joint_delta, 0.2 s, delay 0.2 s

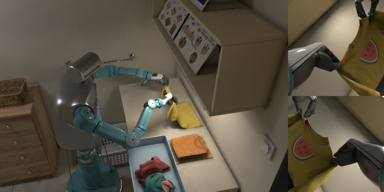R joints 64 20 -56 94 5 -47 38, 675 -25 230, 67 13 -73, 63 42 65, 0, tips 15 39 126, 18 53 126, 4 48 126. L joints 62 49 -53 99 25 -29 32, 675 215 227, 67 -12 -73, -64 41 -65, 0, tips 13 -38 125, 19 -51 126, 4 -50 125. Torso joints 279. Base. Camera 255 -1419 1378, 12 79 -60, 99 -17 -3

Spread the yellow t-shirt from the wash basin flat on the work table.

R444529487579493464503500t502523491i501484494m501493496 L425545512581470488524500t503477491i501516493m501507496
